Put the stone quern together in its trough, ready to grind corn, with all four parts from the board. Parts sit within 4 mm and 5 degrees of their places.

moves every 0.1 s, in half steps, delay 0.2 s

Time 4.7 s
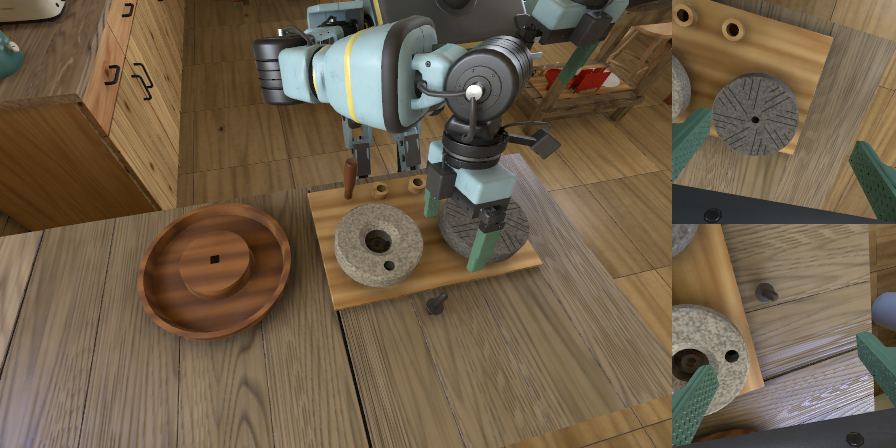C557 R546603307508595470525469408110e485577369 L588583372500600500597500526110e647556414

R500500500500500500460
R501504498502500501460
R505510496504500500460
R509518491508500502460
R514524487511500504463
R519534485516500504500
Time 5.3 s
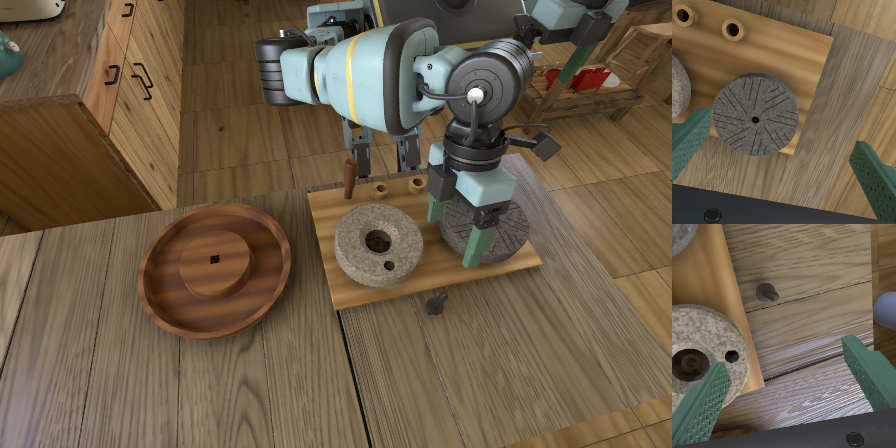C557 R547604307508596472525471408075e487577368 L588583372500600499597500526110e647556414

R522546485520500504500
R521554486519500506500
R518562487519500506500
R513564489518500505500
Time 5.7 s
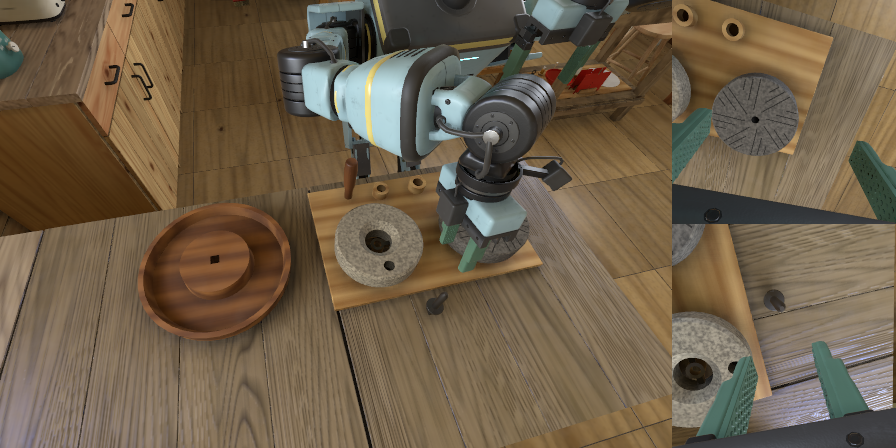C557 R551612304505599485526484405045e499581365 L588583372500600499597500526110e647556414

R509562491514500503500
R507556495510500503500
R504546497506500501500
R503536499504500502500
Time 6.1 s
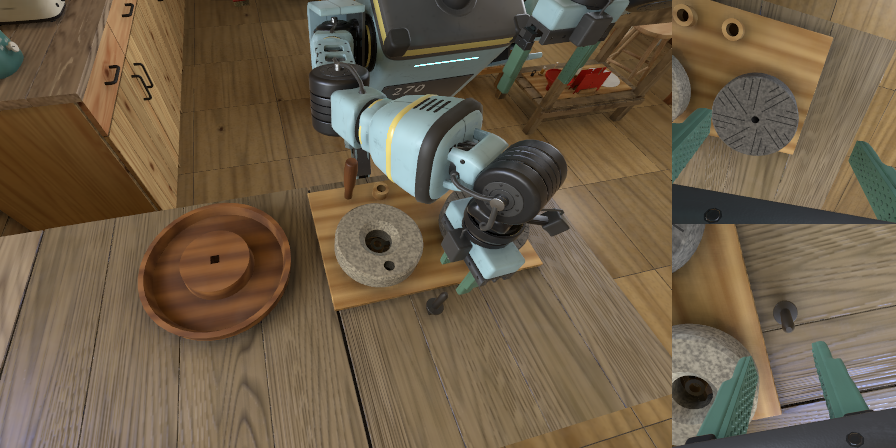C557 R554626302501600497526497404045e507588363 L588583372500600499597500526110e647556414

R503524499502500501500e505504498
R503512499502500501500
R500502500
hold
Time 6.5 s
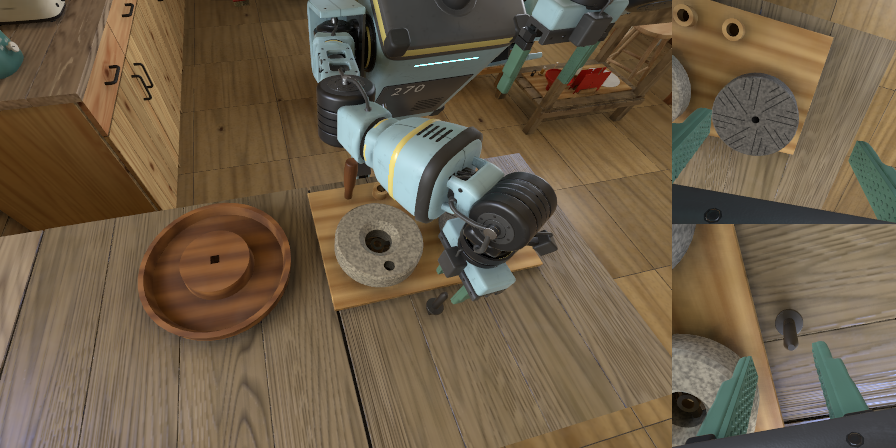C557 R554633301500600500526500404045e509590363 L588583372500600500597500526110e646557414

hold
R501506498500500500487
R499510497
R500518496
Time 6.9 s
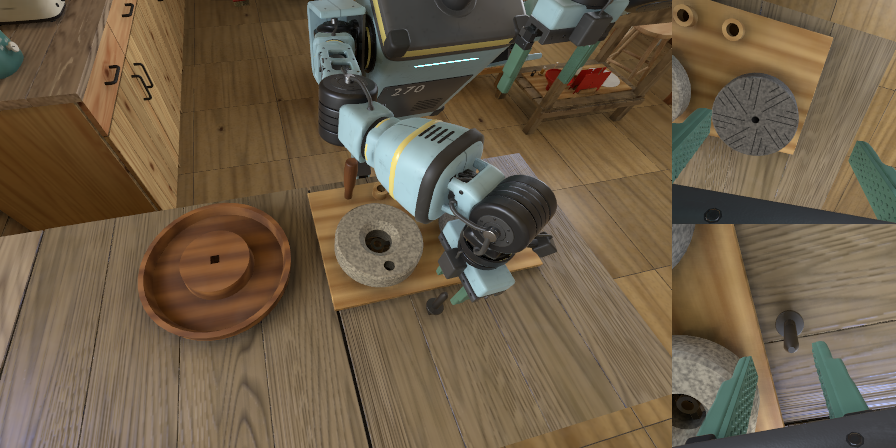C557 R554633302500600500526500404045e509590363 L588583372500600499597500526110e646556414

R499524493500502500500
R501532494
R500538496
R501542498
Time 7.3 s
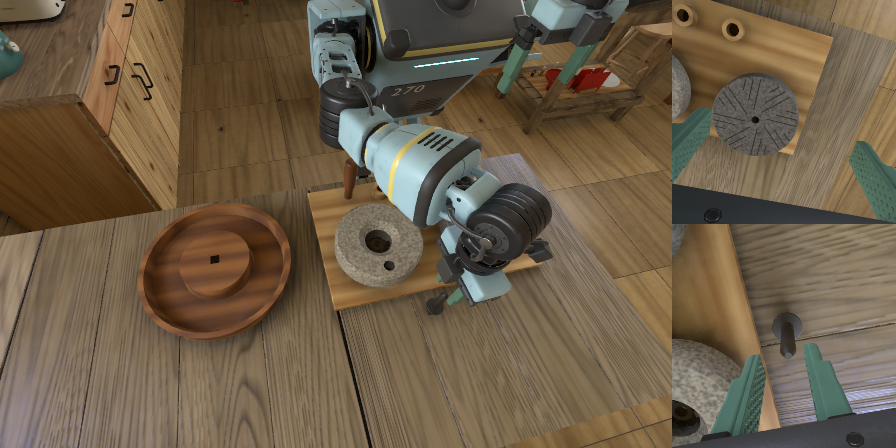C557 R554638300500600500526500403032e509593362 L588583372500600500597500526110e646556414

R500542500
R500536500
R500530500
R501520498
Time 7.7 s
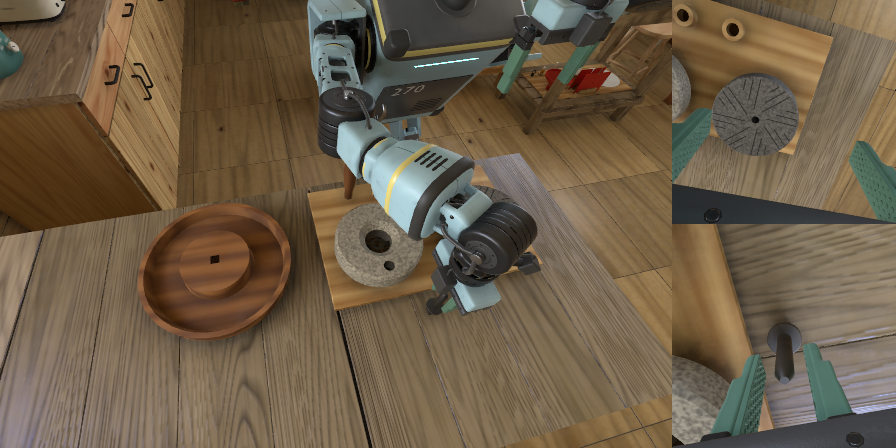C557 R554647300500600500526500403032e508597361 L588583372500600500597500526110e646557414

R500512500
R500506500
hold
R500500500
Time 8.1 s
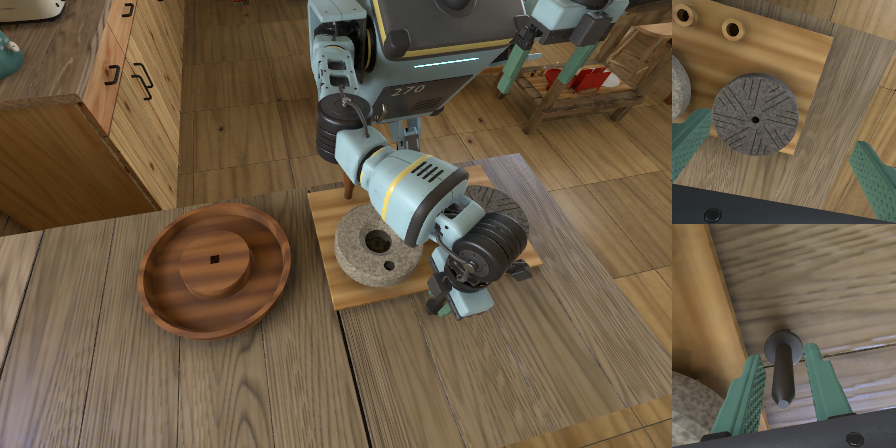C557 R554650300500600500526500403032e508599361 L588583372500600500597500526110e646556414

hold
R500500500500500500468
hold
hold
hold
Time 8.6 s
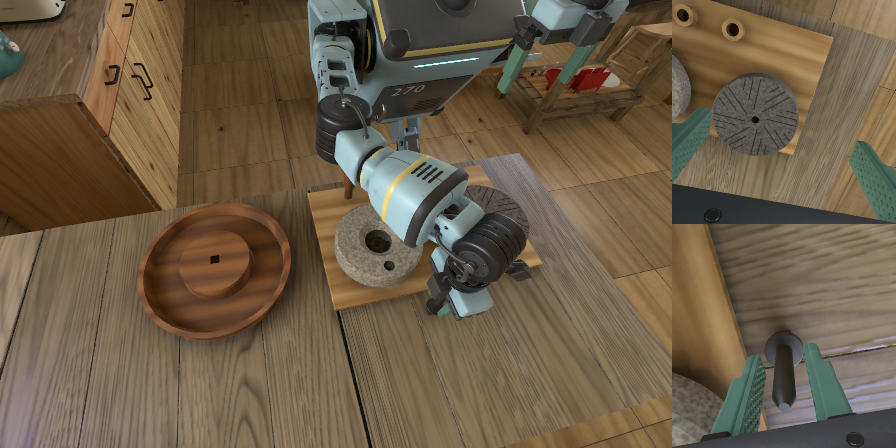C557 R554650300500600500526500403021e508599361 L588583372500600499597500526110e646556414

hold
hold
R500490500
R500480500
R501464498
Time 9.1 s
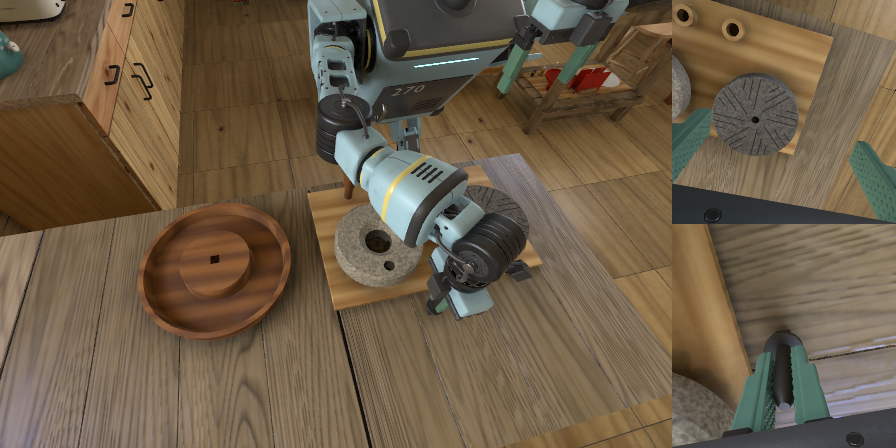C557 R554648300500600500526500403013e508599361 L588583372500600500597500526110e646557414

R499452497
R489436499500498500500
R475426500e489458508 Le501500498
R457426504
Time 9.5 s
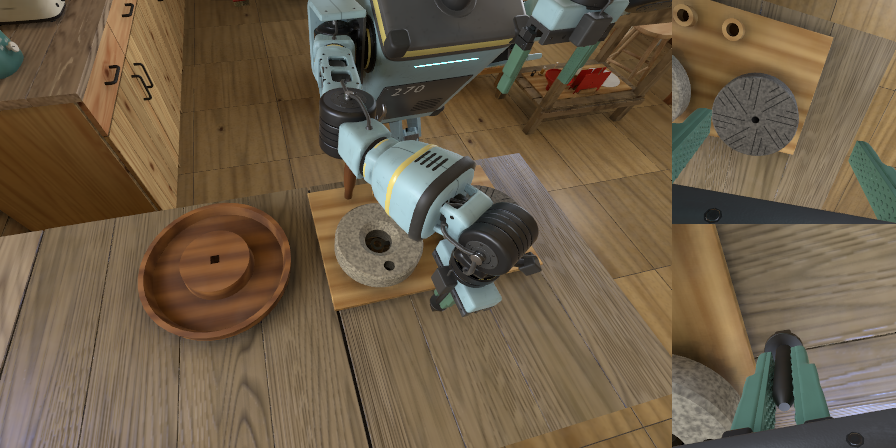C557 R554639300500600500526500403013e509594362 L588583372500600500597500526110e646556414

R443436505
R429456509
R419470511
R415480510
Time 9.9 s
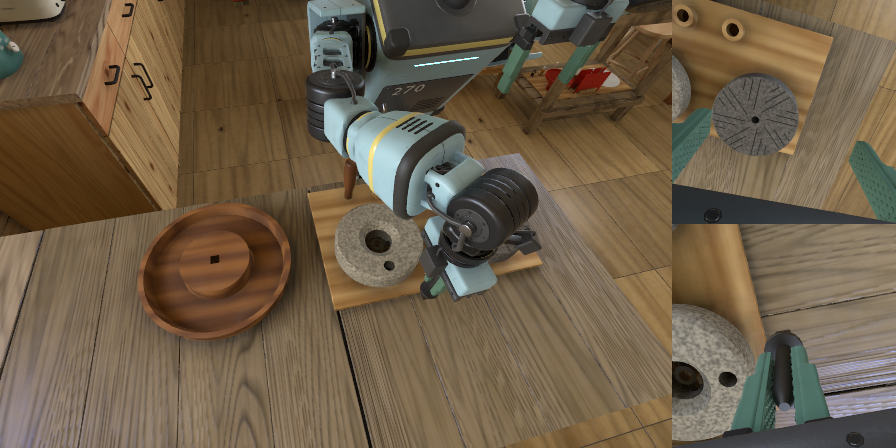C557 R540625301500600500526500404013e500587363 L588583372500600500597500526110e647557414

R414484512e425492516
R411486513
R410488515
R409490516
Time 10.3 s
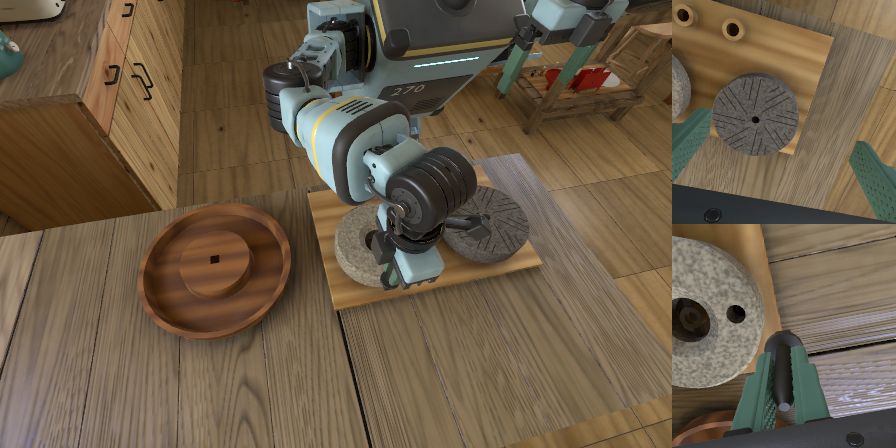C557 R523623303500600500526500404013e483586366 L588583372500600500597500526110e647557414

R408494518
R408496518e434502530
R413498518
R414500519
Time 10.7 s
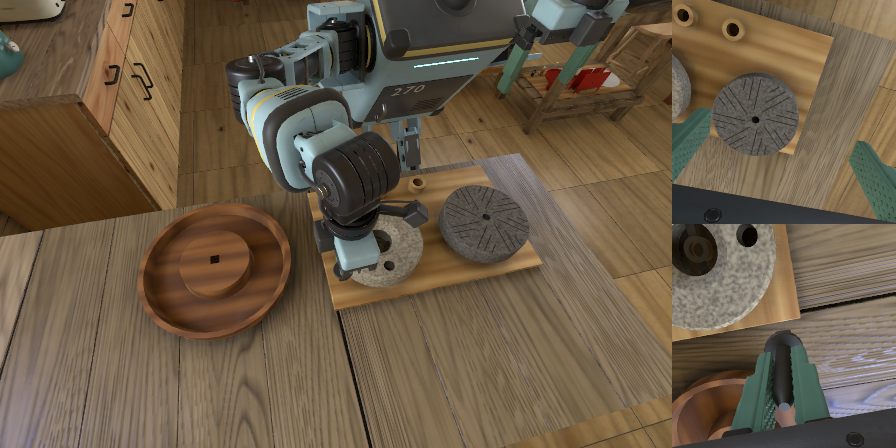C557 R503621307500600500526500404013e468587372 L588583372500600500597500526110e647557414

R414502519
R413502521
R412504523
R413506526e451508539
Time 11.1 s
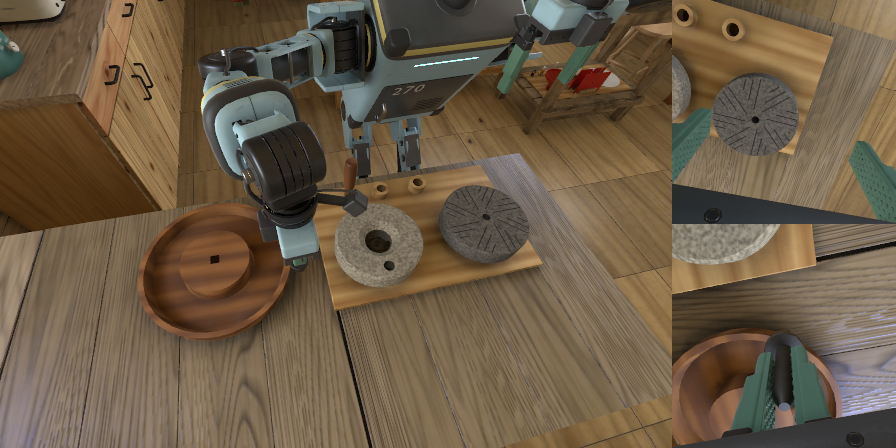C557 R485622311500600500526500404013e456589379 L588583372500600500597500526110e647557414

R416508525
R416512525
R417514523
R420520522
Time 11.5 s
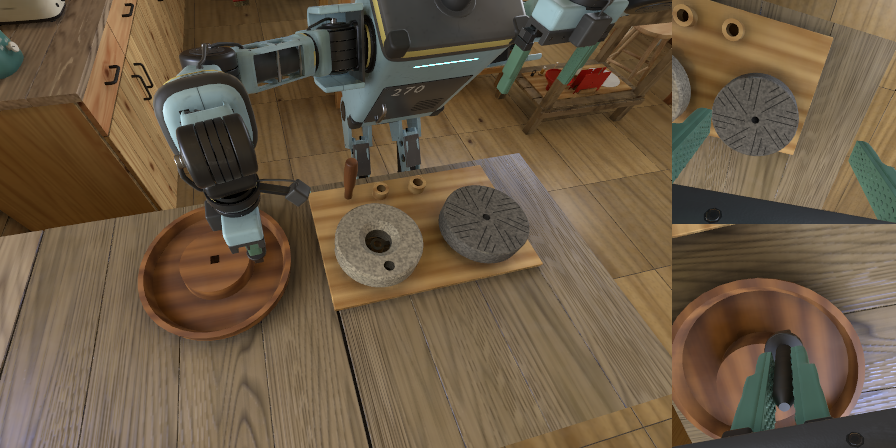C557 R466624316500600500526500404013e446592387 L588583372500600499597500526110e646557414

R428522520
R440526515
R454526509
R469522506
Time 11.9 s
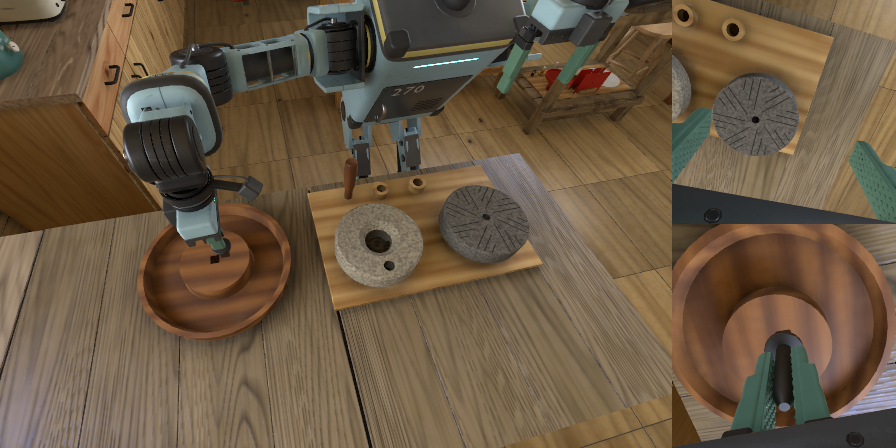C557 R451628320500600500526500404013e440596393 L588583372500600499597500526110e646557414

R481516506
R491508504
hold
R500498500
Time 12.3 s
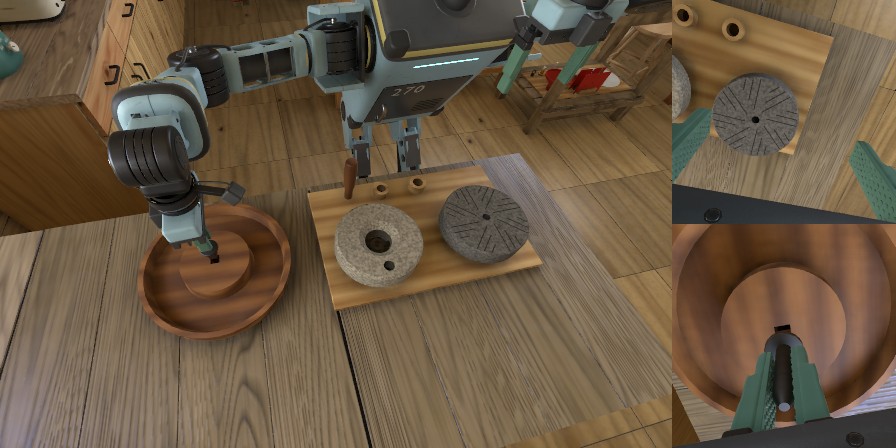C557 R446632321500600500526500404013e438598395 L588583372500600500597500526110e646557414

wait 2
R500502500
R498504499
R497508501
R497510501e497496505
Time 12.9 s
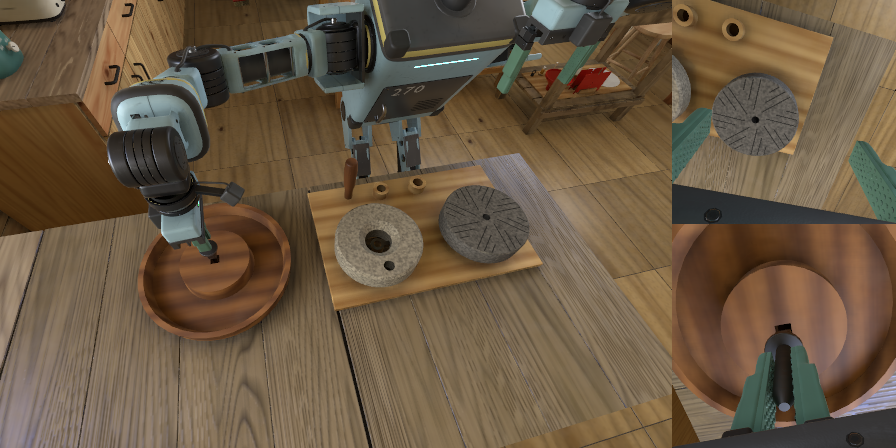C557 R446633321500600500526500404013e438598395 L588583372500600500597500526110e646557414

R497510501500498500500
R500508500
R500510500
R501510498
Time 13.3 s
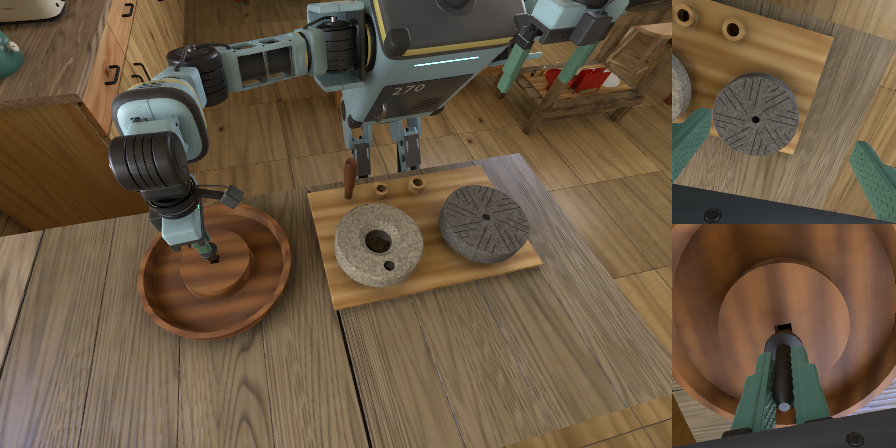C557 R445635321500600500527500404013e437598396 L588583372500600500597500526110e647556414

R500510500
R502510501
R500510500
R500512500
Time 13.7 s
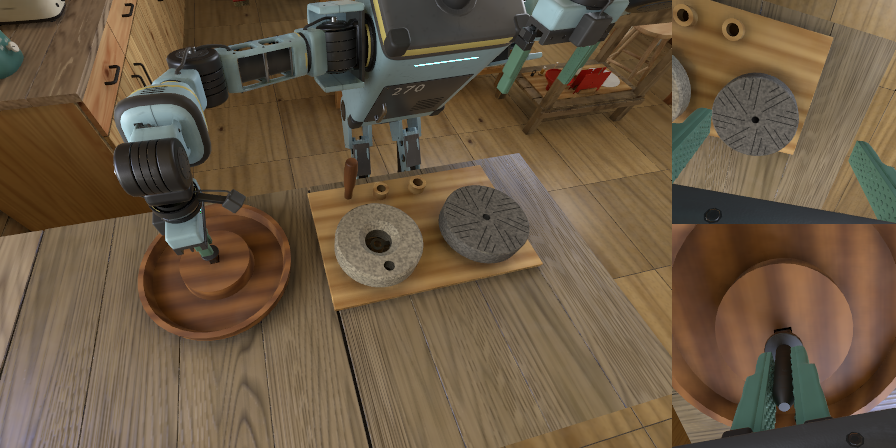C557 R445637321500600500527500404013e437599396 L588583372500600500597500526110e647556414

R500510500
R500510500
R500510500
R502510501
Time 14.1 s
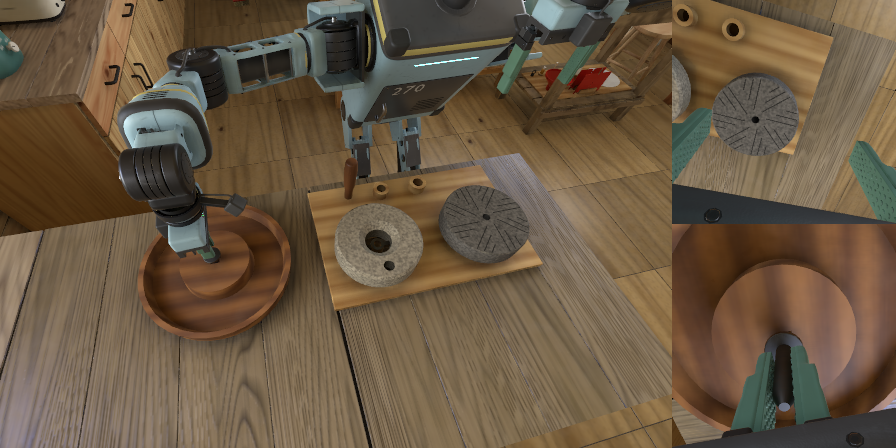C557 R445640321500600500527500404013e437599396 L588583372500600500597500526110e647556414

R502510501
R499510502
R497510501
R498510499
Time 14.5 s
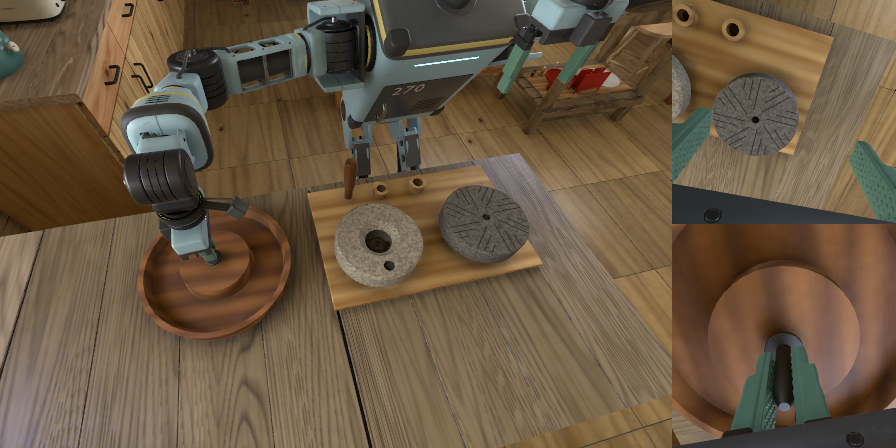C557 R445642321500600500527500404013e436600397 L588583372500600500597500526110e647556414

R500508500
R500506500
hold
hold
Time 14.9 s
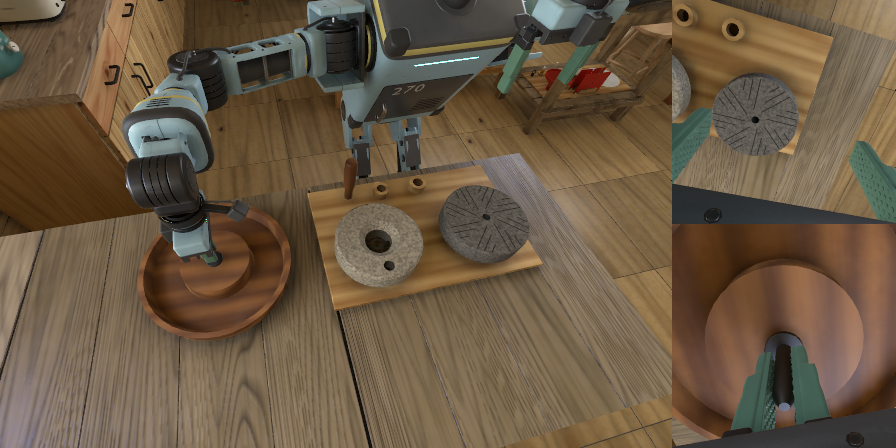C557 R445644321500600500527500404013e436601397 L588583372500600500597500526110e647556414

R500500500500500500500
hold
hold
hold
R500500500500500500522
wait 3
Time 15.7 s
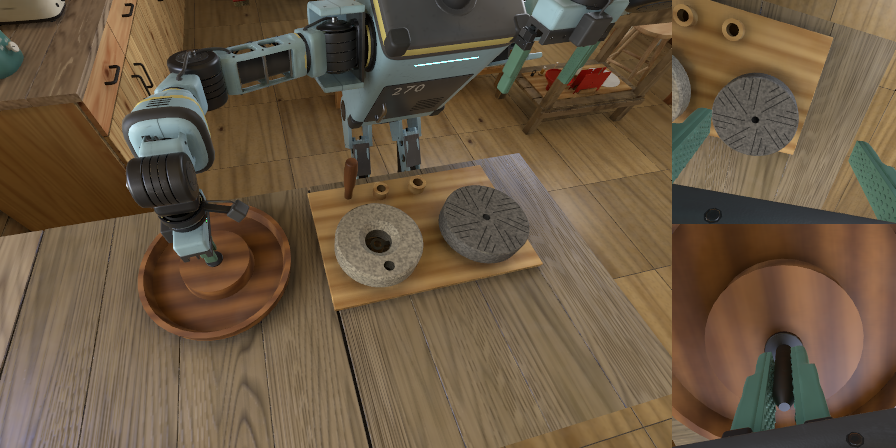C557 R445644321500600500527500404032e436601397 L588583372500600500597500526110e647556414

R500498500500500500540
R500492500500500500540
R501478498500500500540
R501462498500500500540
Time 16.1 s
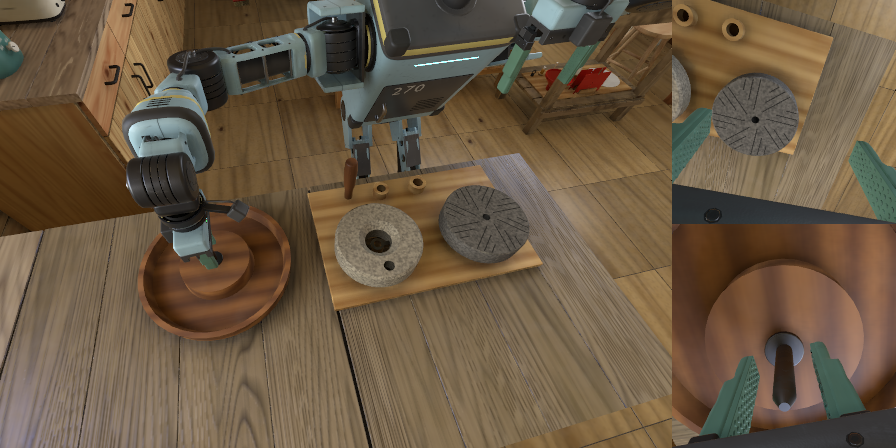C557 R445643321500600500527500404057e436601397 L588583372500600500597500526110e647556414

R503450499500500500532
R504446500
R507452499
R510464499
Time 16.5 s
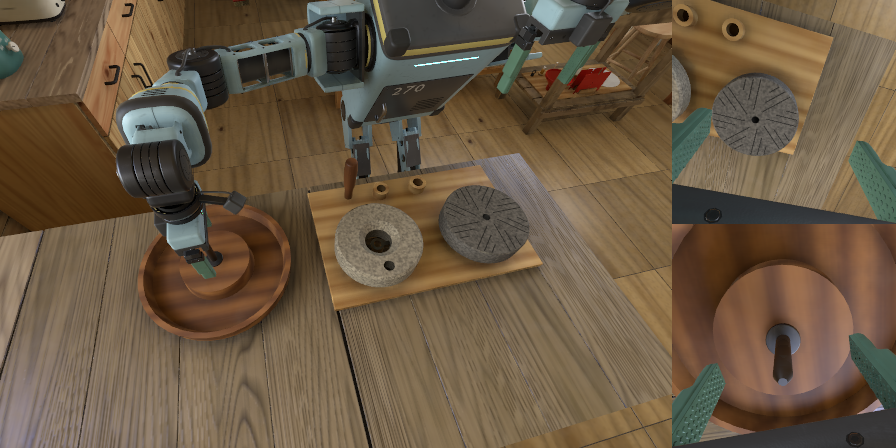C557 R446635321500600500527500404110e438598395 L588583372500600500597500526110e647556414

R509476500
hold
hold
hold
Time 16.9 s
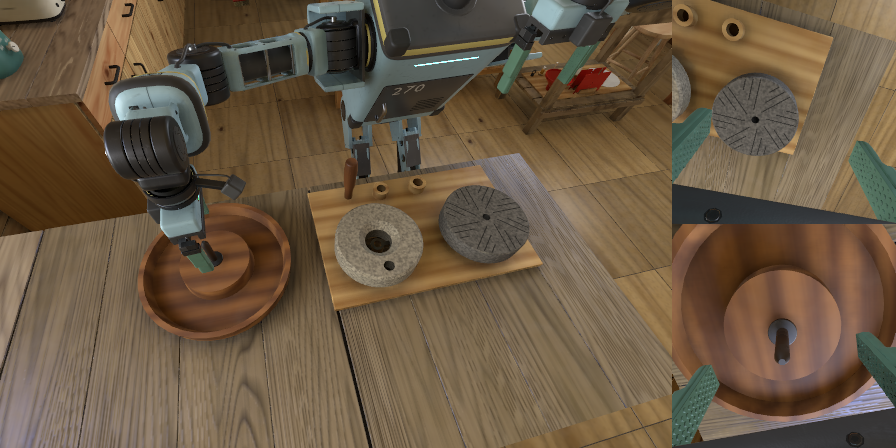C557 R447628321500600500527500404110e439596394 L588583372500600500597500526110e647556414

R507498499501500498500 L504500497500498500500
R516496500 L509500496501494503500
R527492501501500494500 L517500493503488504500
R539490503502500492500 L522502489504484505500
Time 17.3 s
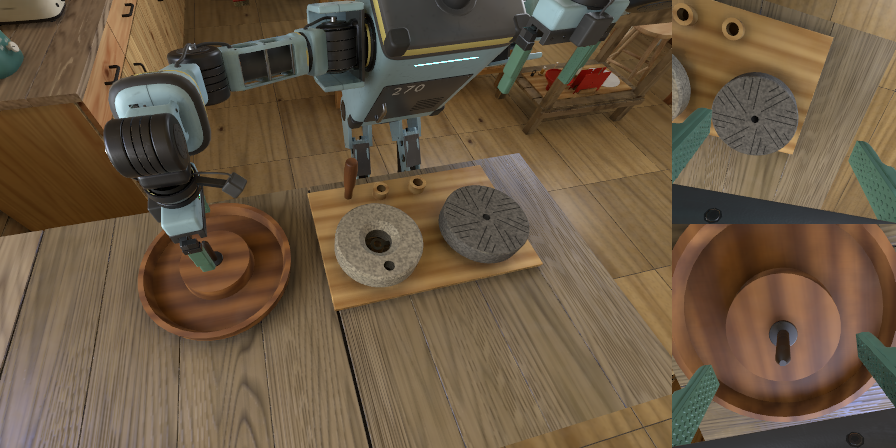C557 R449627321501600500527500404110e439596394 L589583372499600500596501528110e647557414

R552486505503500490500 L526504485503478506500
R561484506504502489500e508490493 L531506481505474507500
R569482508505502487500 L533506481504472509500
R573482508503500486500 L533508481504470509500
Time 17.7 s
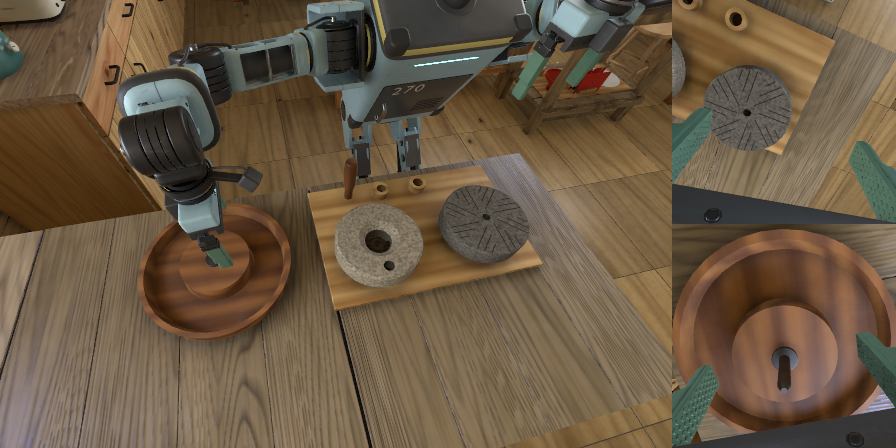C557 R461624322509600503526500403110e440595392 L595584368494600503589504545110e651558414

R575484509504500484500 L531510481504470509500
R574486511504500484500 L529512480505470507500
R574490511504500484500 L525514479505470507500
R575494509503500486500 L522516480506470510500
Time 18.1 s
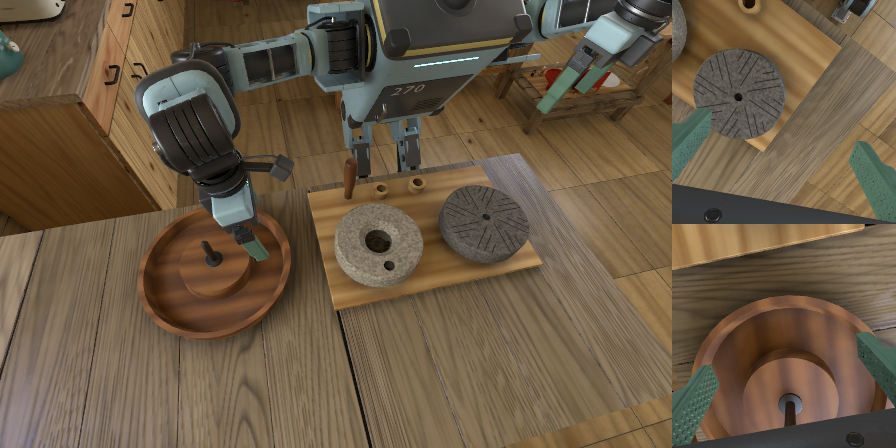C557 R475621324519598505526500404110e443594390 L601586365487599504579508561110e657561414

R573498508505500487500e510494490 L519518481506470510500e523510504
R575498509504500489500 L519520483504470509500
R575498509501500489500 L518522485505470507500
R574502511503500490500 L518524485505470507500
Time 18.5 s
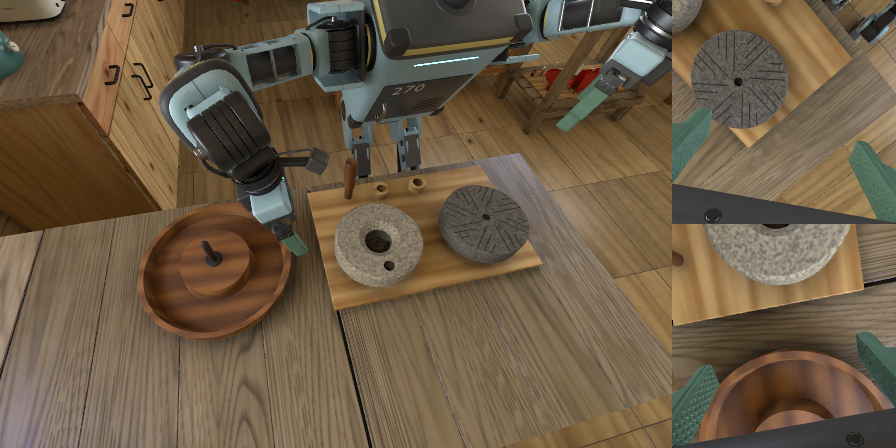C557 R491620326528596508526500404110e445593388 L605589361480598504562510578110e661564415

R573500508503500490500 L513524484504470509500
R575500509503500490500 L512528486504470509500
R574500511502500488500 L512530486506470510500
R575502513502500488500e517496486 L510530485506470510500
